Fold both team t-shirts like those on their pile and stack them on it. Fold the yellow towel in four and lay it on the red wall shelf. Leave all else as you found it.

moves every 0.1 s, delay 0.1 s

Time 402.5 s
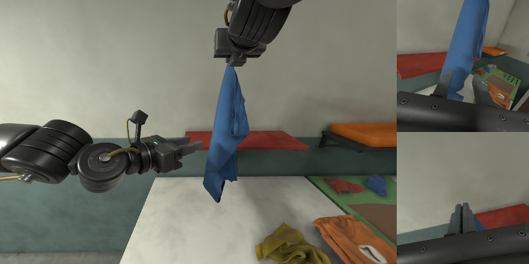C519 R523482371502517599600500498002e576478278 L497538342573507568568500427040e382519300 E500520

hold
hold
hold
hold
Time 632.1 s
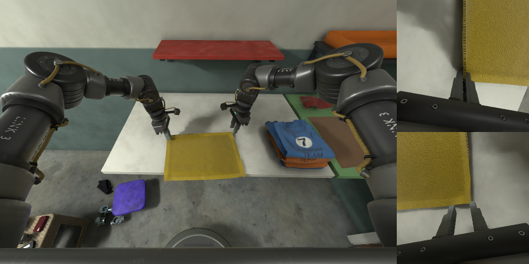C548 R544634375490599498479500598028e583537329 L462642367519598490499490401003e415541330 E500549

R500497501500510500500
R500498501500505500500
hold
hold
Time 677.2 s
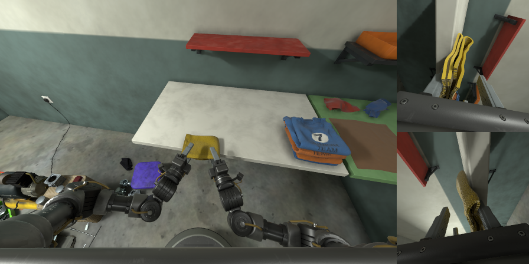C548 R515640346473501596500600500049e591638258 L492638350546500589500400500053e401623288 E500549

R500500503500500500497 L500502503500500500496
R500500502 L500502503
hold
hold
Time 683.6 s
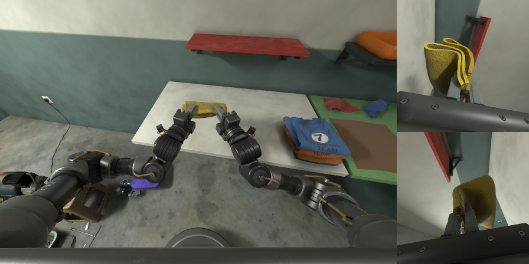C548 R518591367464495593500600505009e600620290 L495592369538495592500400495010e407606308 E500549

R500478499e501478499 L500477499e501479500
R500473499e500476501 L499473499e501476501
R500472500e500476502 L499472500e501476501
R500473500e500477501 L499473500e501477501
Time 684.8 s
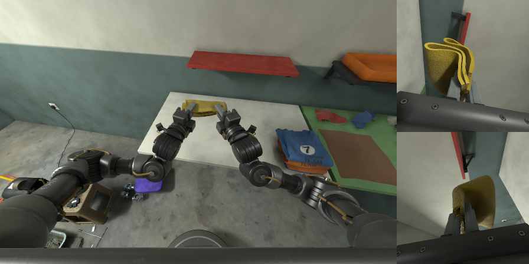C548 R518590367464496593500600505009e600619290 L495590369538495592500400495010e407606309 E500549

R500478499e501478499 L499478499e501478500
R500477500e501477500 L500477500e501478500
R500477500e501477500 L500477500e501478500
R501477500e500477500 L500477500e501478500
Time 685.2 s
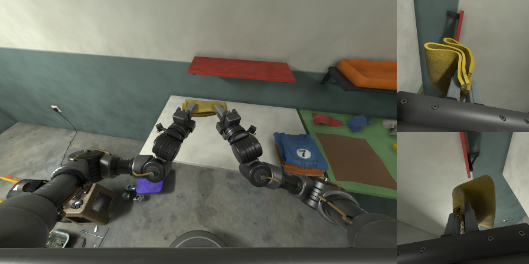C548 R518590367464496593500600505009e600620290 L495590369538495592500400495010e407606309 E500549

R500478499e500478499 L500478500e501479500
R500478500e500478499 L499478500e501478500
R500478500e500478499 L499478500e501478500
R500478500e501478499 L499478499e501478500
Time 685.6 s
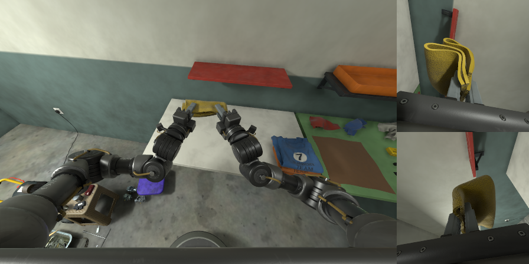C548 R518590367464496593500600505009e600620290 L495590369538495592500400495010e407606309 E500549

R500478500e501478499 L500478500e501479500
R500480500e501478499 L500480500e501479499
R501484500e501479497 L500484500e501480498
R500490499e501486497 L500490499e501487498
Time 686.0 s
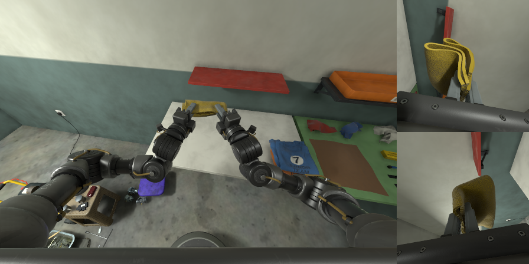C548 R518590367464496593500600505009e600620290 L495590369538495592500400495010e407606309 E500549

R500495499 Le501494499
hold
hold
hold
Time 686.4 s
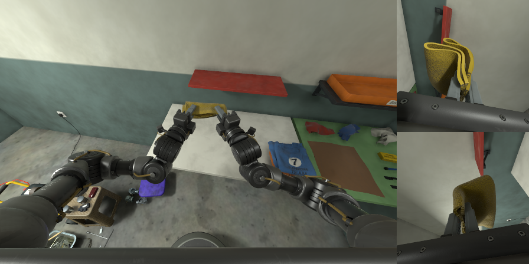C548 R518592367464496593500600505009e600620290 L495592369538495592500400495010e407607308 E500549

hold
hold
B504500498
B515500492
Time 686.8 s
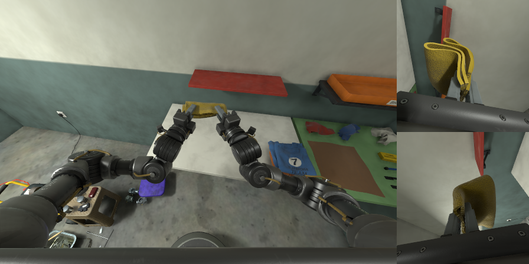C548 R518592367464496593500600505009e600620290 L495592369538495592500400495010e407606308 E500549

B530499482
B544499470
R502504507 L502503508 B555498462
L503502506 B562497461
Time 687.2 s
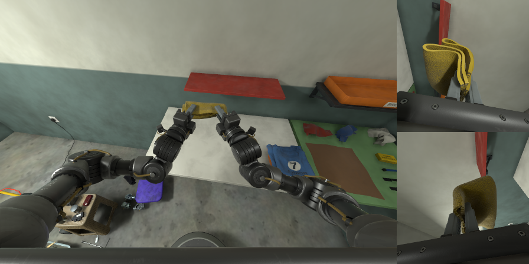C547 R518591367464495593501600505009e600620289 L495591369538495592500400495010e407607306 E500549

R503501502 B563496459
B559497463
B551497470
B540498477
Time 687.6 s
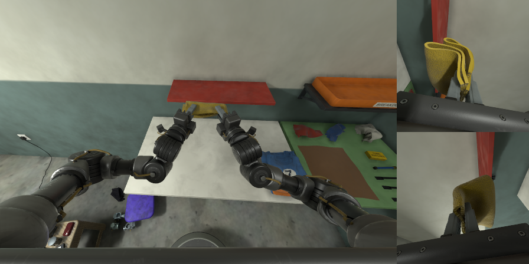C548 R518592367464496593500600505009e600620287 L495592369538496592500400495010e406606304 E500549

B526498485
R499498497 L498498497
hold
hold
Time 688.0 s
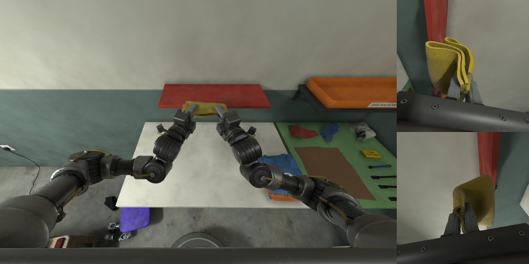C548 R518592367464496593500600505009e601620288 L495592369538496592500400495010e407606307 E500549

hold
hold
L501502504500499500500
L501500501
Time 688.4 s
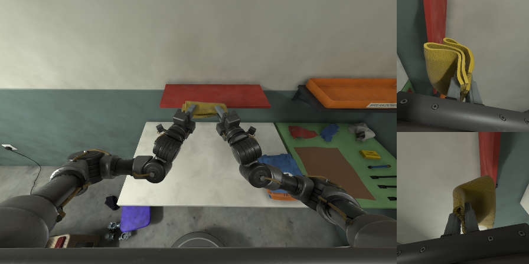C548 R518592367464496593500600505009e601620289 L495592369538495592500400495010e407606308 E500549

hold
hold
hold
hold
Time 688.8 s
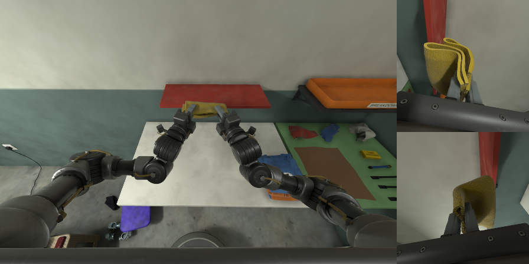C548 R518591367464495593500600505009e601620290 L495591369537495593500400495010e408607309 E500549

B500500500
hold
hold
R500498507499500500500 L500498507499500500500
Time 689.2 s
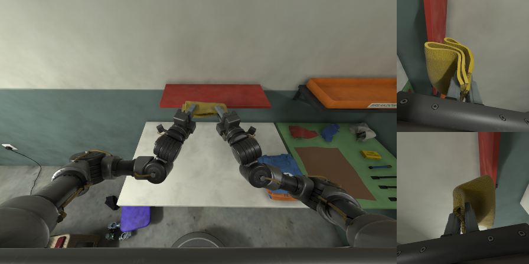C548 R518592367464496593500600505009e600620289 L495592369538495593500400495010e408607308 E500549

R500497517498500500500 L500497516498500500500
R501496528497500500500 L501496528497500500500
R502498534495500500500 L501497534496500500500
R502497537495500500500 L501496538495500500500
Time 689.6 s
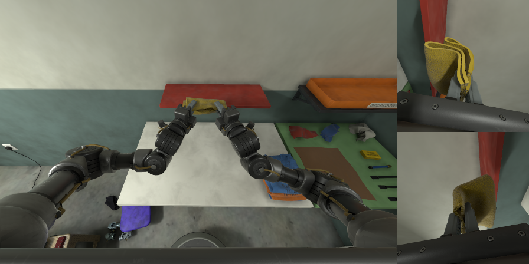C548 R518591374464498593500600502009e602616294 L495590377537498593500400498010e407603311 E500549

R502497538494500500500 L501497537494500501500e491470515
R502498537494500500500 L500497537494501501500
R503499537494500500500 L500498538494501501500
R502500536494499500500 L500500538493500500500
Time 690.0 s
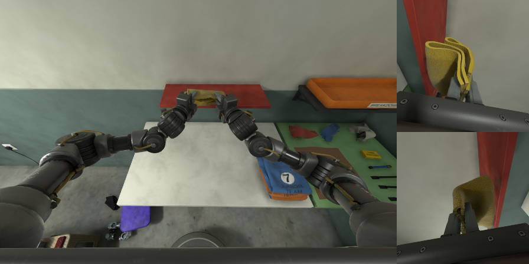C548 R519590389465504594500600495009e603607302 L496589391537504593501400504010e404592317 E500549

R502500537494499500500e498478518 L502500537493500500500
R502499535493500500500 L502501535493500500500
R502500533493500500500 L502501533493500501500
R502501531492500501500 L501501531493500501500
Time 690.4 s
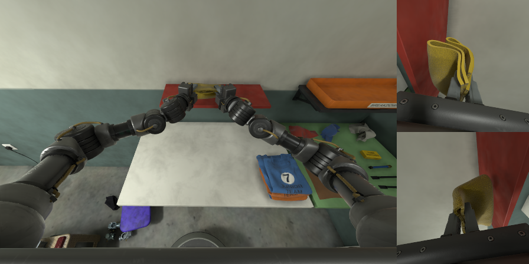C548 R519589403464511593499599488009e602599308 L496589406537511592500401512010e406588320 E500549

R502502531492500501500 L501502530492501501500
R502503530492500501500 L501503530492501501500
R503504529492500500500 L501503530492500501500
R503504527492500500500 L501504529492500501500
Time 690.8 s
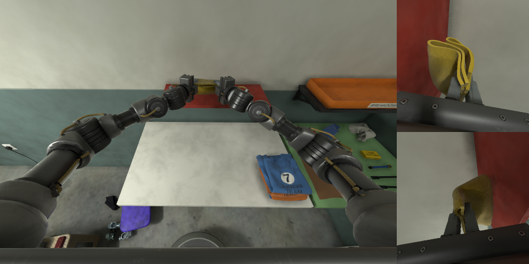C548 R520590416464519591498598479009e598594314 L497590418537520591502402521010e412584323 E500549

R503504527492500500500 L501504529492500500500
R502504528492500501500 L501503529492500501500
R502505527492500500500 L502504527492499501500
R501504523493500500500 L502503523493499501500
